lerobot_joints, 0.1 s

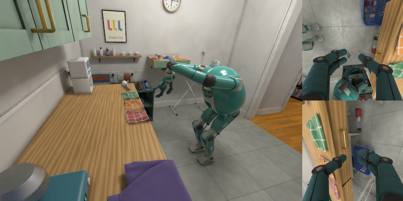R joints 116 52 -82 98 -125 72 80, 666 -81 894, 65 0 -76, -76 0 -65, 29, tips 0 -24 145, 12 22 146, -12 22 147. L joints 124 44 -70 68 -84 94 48, 622 64 980, 10 -9 -99, 99 -7 10, 27, tips 0 23 145, 12 -21 147, -12 -21 147. Torso joints 374. Base. Camera 1025 1081 1433, -24 -86 -44, -97 25 3
{"right_j1.pos": 115.6, "right_j2.pos": 52.2, "right_j3.pos": -82.5, "right_j4.pos": 98.2, "right_j5.pos": -124.7, "right_j6.pos": 71.9, "right_j7.pos": 80.0, "right_grip.pos": 23, "right_thumb_x.pos": 0.0, "right_thumb_y.pos": -23.5, "right_thumb_z.pos": 145.2, "right_index_x.pos": 11.5, "right_index_y.pos": 22.3, "right_index_z.pos": 146.5, "right_middle_x.pos": -11.5, "right_middle_y.pos": 22.3, "right_middle_z.pos": 146.6, "left_j1.pos": 123.9, "left_j2.pos": 44.2, "left_j3.pos": -70.3, "left_j4.pos": 67.9, "left_j5.pos": -83.5, "left_j6.pos": 94.4, "left_j7.pos": 48.3, "left_grip.pos": 21, "left_thumb_x.pos": 0.0, "left_thumb_y.pos": 22.6, "left_thumb_z.pos": 145.5, "left_index_x.pos": 11.5, "left_index_y.pos": -21.4, "left_index_z.pos": 146.5, "left_middle_x.pos": -11.5, "left_middle_y.pos": -21.3, "left_middle_z.pos": 146.5, "t1.pos": 373.9, "forward.pos": 0.0, "left.pos": 0.0, "turn_left.pos": 0.0}

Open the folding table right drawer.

{"right_j1.pos": 112.7, "right_j2.pos": 51.8, "right_j3.pos": -84.0, "right_j4.pos": 98.7, "right_j5.pos": -134.3, "right_j6.pos": 69.4, "right_j7.pos": 84.5, "right_grip.pos": 23, "right_thumb_x.pos": 0.0, "right_thumb_y.pos": -23.2, "right_thumb_z.pos": 145.0, "right_index_x.pos": 11.5, "right_index_y.pos": 22.4, "right_index_z.pos": 146.4, "right_middle_x.pos": -11.5, "right_middle_y.pos": 21.4, "right_middle_z.pos": 146.5, "left_j1.pos": 123.9, "left_j2.pos": 44.2, "left_j3.pos": -70.3, "left_j4.pos": 67.9, "left_j5.pos": -83.5, "left_j6.pos": 94.4, "left_j7.pos": 48.3, "left_grip.pos": 22, "left_thumb_x.pos": 0.0, "left_thumb_y.pos": 22.5, "left_thumb_z.pos": 145.7, "left_index_x.pos": 11.5, "left_index_y.pos": -21.7, "left_index_z.pos": 146.5, "left_middle_x.pos": -11.5, "left_middle_y.pos": -21.4, "left_middle_z.pos": 146.4, "t1.pos": 373.9, "forward.pos": 0.0, "left.pos": 0.0, "turn_left.pos": 0.0}
